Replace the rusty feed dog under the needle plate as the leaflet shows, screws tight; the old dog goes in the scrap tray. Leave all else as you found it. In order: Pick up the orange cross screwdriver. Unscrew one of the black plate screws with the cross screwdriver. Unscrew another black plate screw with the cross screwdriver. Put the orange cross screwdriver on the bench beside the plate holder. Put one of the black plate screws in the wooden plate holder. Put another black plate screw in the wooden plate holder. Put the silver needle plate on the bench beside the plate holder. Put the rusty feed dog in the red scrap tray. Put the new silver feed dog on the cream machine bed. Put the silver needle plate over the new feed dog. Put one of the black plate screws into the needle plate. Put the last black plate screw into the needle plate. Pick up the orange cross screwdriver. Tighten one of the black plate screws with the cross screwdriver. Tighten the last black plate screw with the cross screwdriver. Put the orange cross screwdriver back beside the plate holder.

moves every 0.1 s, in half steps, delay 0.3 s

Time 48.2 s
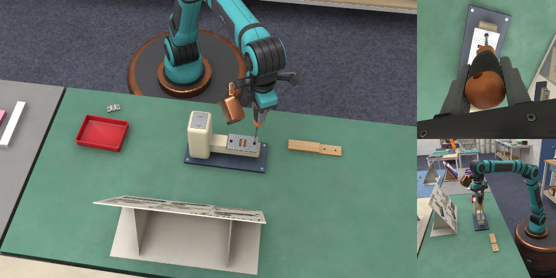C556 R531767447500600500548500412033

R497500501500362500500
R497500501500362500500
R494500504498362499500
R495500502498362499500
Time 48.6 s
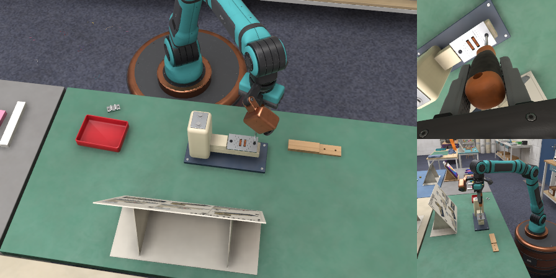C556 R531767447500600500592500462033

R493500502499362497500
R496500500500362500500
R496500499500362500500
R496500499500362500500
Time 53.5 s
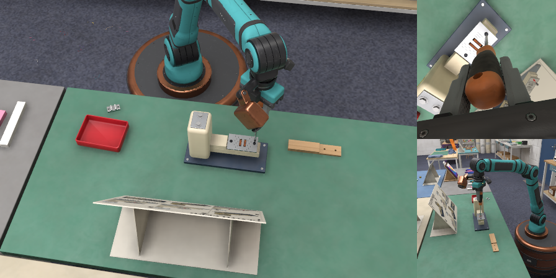C556 R531764447500600500560500420033

R497512503500518500500
R499512502500498500500
R499508502500458500500
R499502504500414500500
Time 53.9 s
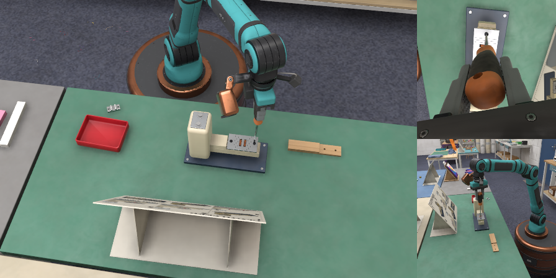C556 R531765447500600500515500401033

R497502503500380500500
R497500503500368500500
R497500503500364500500
R497500503500362500500
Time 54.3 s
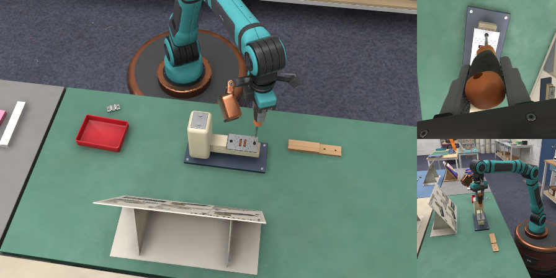C556 R531767447500600500531500405033

R497500503500362500500
R497500503500362500500
R497500503500362500500
R497500503500362500500
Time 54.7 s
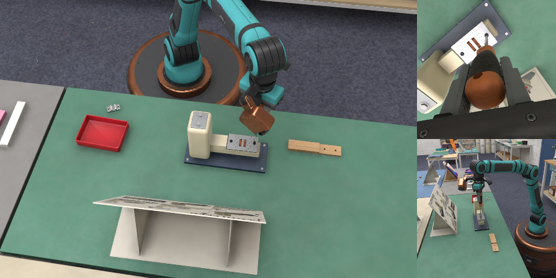C556 R531767447500600500588500453033

R497500503500362500500
R494500500501362498500
R494500500501362498500
R494500500501362498500
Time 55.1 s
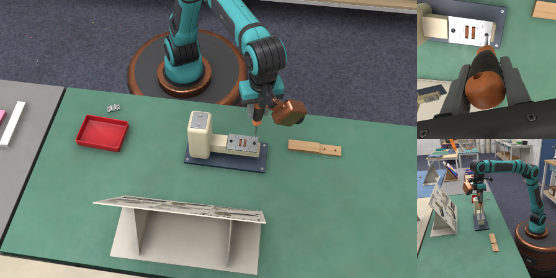C556 R530766447499600500596501529033

R496500500500362500500
R496500499500362500500
R500500500499362502500
R498500499500362500500
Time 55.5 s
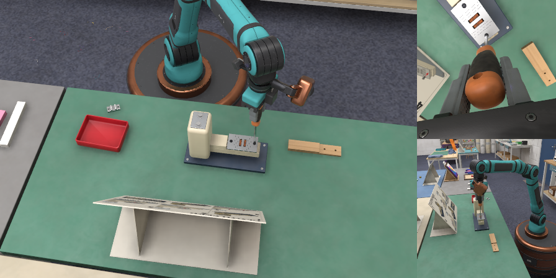C556 R530766447500600500547500588033

R498500499500362500500
R498500499500362500500
R502500501499362502500
R502500501499362502500
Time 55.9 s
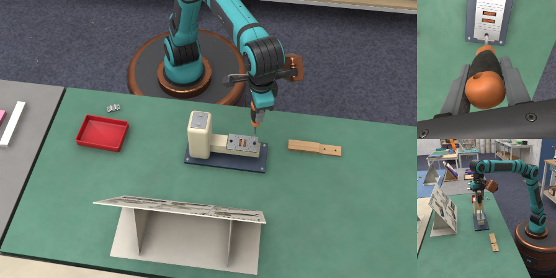C556 R530766447500600500461500592033

R502500501499362502500
R499500502500370500500
R499494502500406500500
R499488502
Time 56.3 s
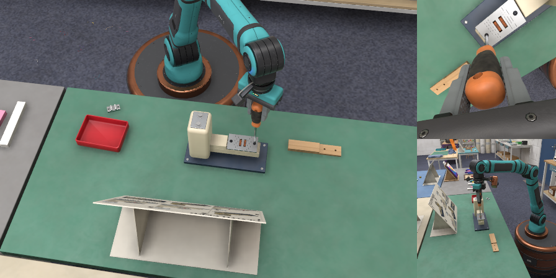C556 R530766447500600500412500547033

R499482502
R499480504
R499482504
hold
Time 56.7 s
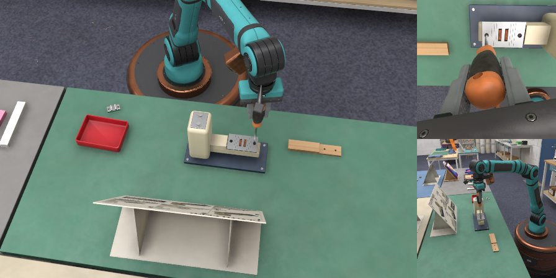C556 R530766446500600500401500489033

hold
hold
R497496503500544500500
R495494502500588500500
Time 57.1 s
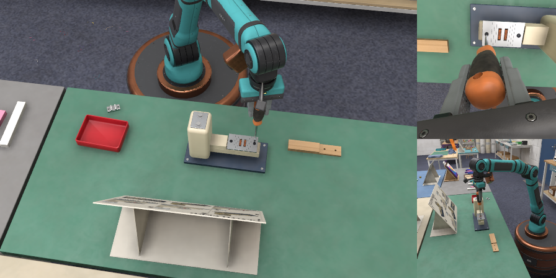C556 R530764446500600500401500488033

R493494502500622500500
R490494503500632500500
R485496505499636497500
R483496506499636497500
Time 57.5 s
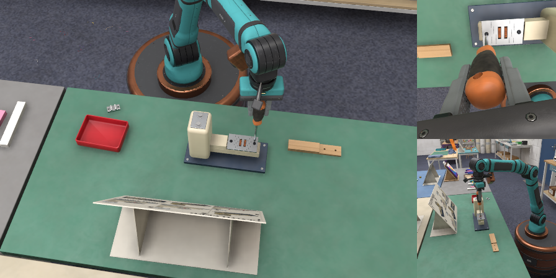C556 R530764446499600500401499516033

R482496508498638499500
R483496506500638500500
R481496505500638500500
R480496507498636499500
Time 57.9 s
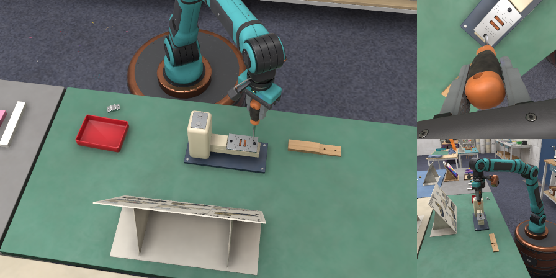C556 R528764447500600500433500574033

R478496507498636499500
R477496509498636499500
R476496508498636499500
R476498508498636499500
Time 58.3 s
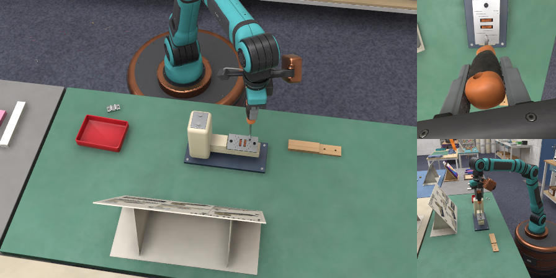C556 R525764448500600501515500599033

R475498510498638499500
R476498506500638500500
R476498506500638500500
R477498504500636500500
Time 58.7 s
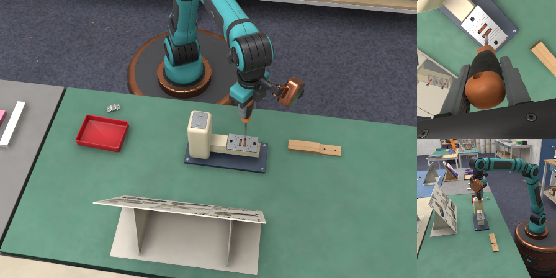C556 R522764448500600500574500568033

R479500505499636502500
R481500505499638502500
R483500506499638502500
R479498505500638500500
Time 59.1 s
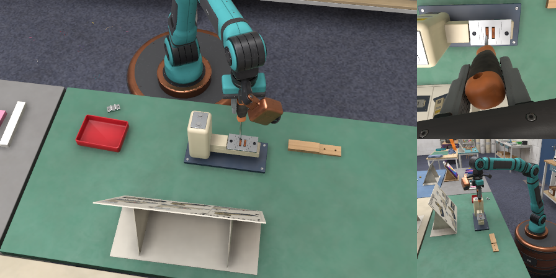C556 R519764449501600500600499495033

R481498505500636500500
R481498504500636500500
R485500505500638500500
R488500504500638500500
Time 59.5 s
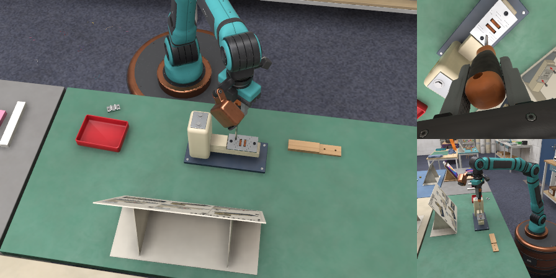C556 R515764449500600500560500420033

R490500505500638500500
R492500503500630500500
R496498500502594501500
hold
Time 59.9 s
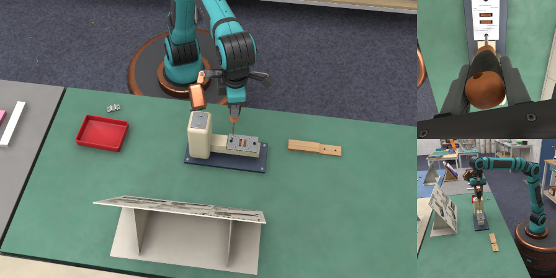C556 R513765450500600499495499400033

hold
R499498502500504500500
hold
hold
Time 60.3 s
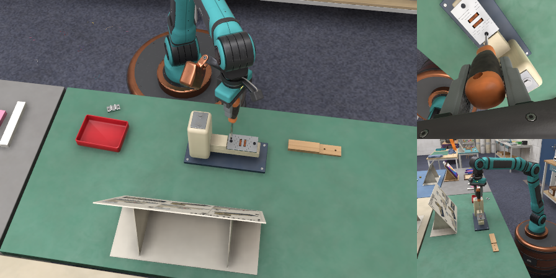C556 R513765450500600500440500420033

R499496504
hold
hold
R497502503
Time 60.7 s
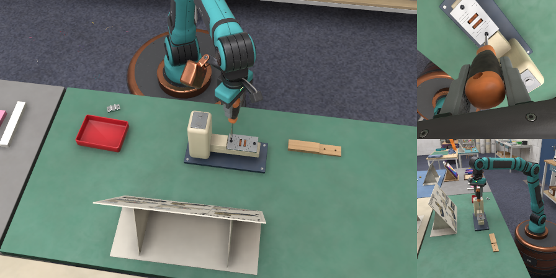C556 R513765450500600500439500421033

R497506501
R497510501
R497510501500494500500
R499506502500458500500
R499502504500416500500
R497502503500384500500
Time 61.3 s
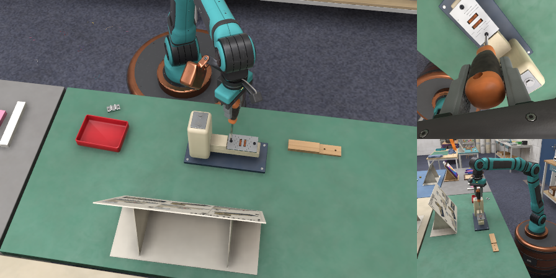C556 R513766450500600500439500421033

R497500503500370500500
R497500503500368500500
R499500504499366502500
R499500504499366502500
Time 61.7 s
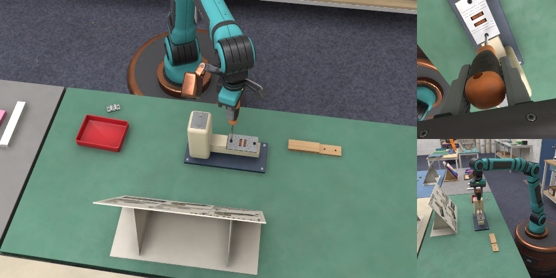C556 R513767450500600500480500402033

R499500504499366502500
R497500503500366500500
R497500503500366500500
R493500506498366499500
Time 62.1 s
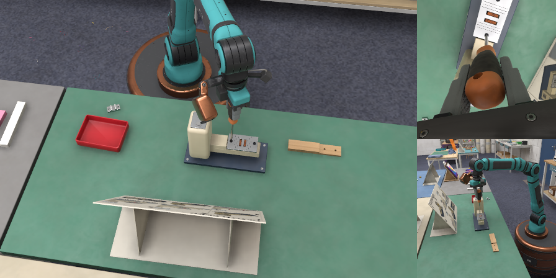C556 R513767450500600500545500411033

R494500504498366499500
R495500502500366500500
R496500500500366500500
R496500500500366500500
